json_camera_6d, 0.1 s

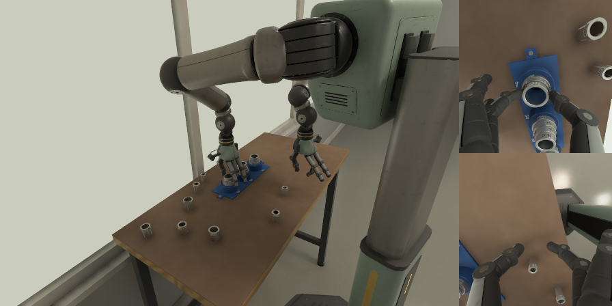R 302 72 1090, 6 90 43, 63 30 -72, 38, tips 0 -29 145, 23 103 129, 0 27 146, -23 103 129. L -4 94 1110, 5 90 42, -64 -30 71, 42, tips 0 31 145, 23 -78 145, 0 -29 147, -23 -78 145. Base. Camera 645, -5 -90 -44
{"right": {"position": [0.302, 0.072, 1.090], "rotation": [0.775, -0.313, 0.549, 0.629, 0.297, -0.718], "gripper": 0.038, "thumb": [0.000, -0.029, 0.145], "index": [0.023, 0.103, 0.129], "middle": [0.000, 0.027, 0.146], "ring": [-0.023, 0.103, 0.129]}, "left": {"position": [-0.004, 0.094, 1.110], "rotation": [-0.770, 0.307, -0.560, -0.636, -0.296, 0.712], "gripper": 0.042, "thumb": [0.000, 0.031, 0.145], "index": [0.023, -0.078, 0.145], "middle": [0.000, -0.029, 0.147], "ring": [-0.023, -0.078, 0.145]}, "base": [0.000, 0.000, 0.000]}

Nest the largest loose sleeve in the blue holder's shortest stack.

{"right": {"position": [0.302, 0.072, 1.090], "rotation": [0.775, -0.314, 0.549, 0.629, 0.297, -0.718], "gripper": 0.037, "thumb": [0.000, -0.029, 0.145], "index": [0.023, 0.103, 0.129], "middle": [0.000, 0.027, 0.147], "ring": [-0.023, 0.104, 0.129]}, "left": {"position": [-0.004, 0.091, 1.108], "rotation": [-0.769, 0.308, -0.560, -0.637, -0.296, 0.712], "gripper": 0.046, "thumb": [0.000, 0.034, 0.145], "index": [0.023, -0.080, 0.144], "middle": [0.000, -0.032, 0.147], "ring": [-0.023, -0.081, 0.144]}, "base": [0.000, 0.000, 0.000]}
